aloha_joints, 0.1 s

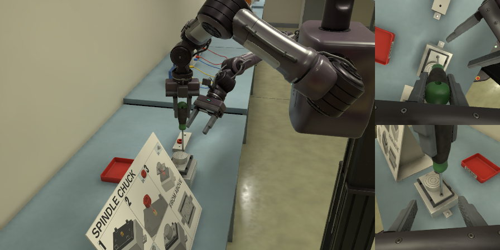R joints 41 72 -63 126 -31 -4 -116, 443 -98 165, 37 70 -61, 88 -47 0, 70. L joints 123 -2 -121 85 -60 34 -77, 485 -45 239, 1 0 -100, -96 -27 -1, 31. Torso joints 781. Base. Camera 240 1005 741, 19 -87 -45, -98 -21 0
[2.139, -0.028, -2.111, 1.492, -1.053, 0.598, -1.341, 0.29, 0.715, 1.262, -1.094, 2.194, -0.539, -0.065, -2.030, 0.64, 0.781, 0.000, 0.000, 0.000]

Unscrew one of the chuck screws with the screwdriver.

[2.066, 0.002, -2.028, 1.464, -1.164, 0.537, -0.909, 0.00, 0.715, 1.264, -1.094, 2.195, -0.538, -0.064, -2.029, 0.64, 0.781, 0.000, 0.000, 0.000]
